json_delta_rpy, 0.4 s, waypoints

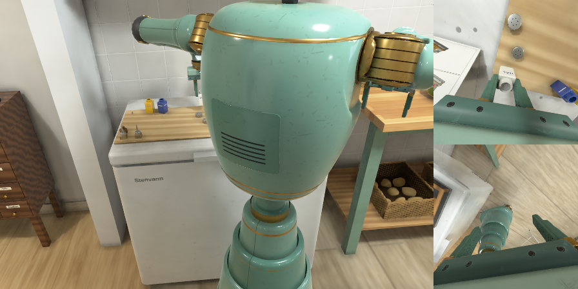R 354 -210 200, 0 0 -100, 0 -100 0, 110. L 347 534 98, 0 1 -100, -67 74 0, 33. Base. Camera -722 -341 673, 68 51 -52, 58 -81 -4

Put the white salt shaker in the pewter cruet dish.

{"right": {"position": {"x": 0.1, "y": -0.2, "z": 0.0}}, "left": {"position": {"x": -0.4, "y": -0.2, "z": 25.9}, "rotation": {"roll": -0.2, "pitch": 0.2, "yaw": 0.0}, "grip": 0.00}, "base": {"forward": 0.0, "left": -0.1, "turn_left": 0.0}}
